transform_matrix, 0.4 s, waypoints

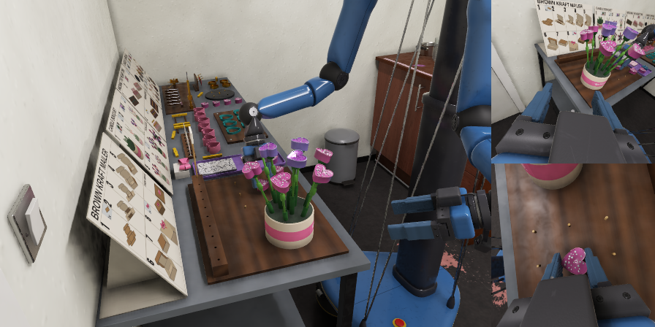R 517 -93 42, 7 50 -86, 99 -14 0, 42. L 438 391 205, 66 -66 -36, -71 -71 0, 73. Base. Camera 899 829 660, -30 -83 -48, -93 37 -6
right matrix: 0.118 0.991 0.067 0.517 0.855 -0.136 0.500 -0.093 0.504 -0.001 -0.864 0.042; gripper: 0.042
left matrix: 0.252 -0.706 0.662 0.438 -0.256 -0.708 -0.658 0.391 0.933 -0.004 -0.359 0.205; gripper: 0.073
base: 0.000 0.000 0.000

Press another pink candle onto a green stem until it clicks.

right matrix: -0.048 0.997 -0.065 0.549 0.783 0.078 0.616 -0.051 0.620 -0.021 -0.785 0.177; gripper: 0.032
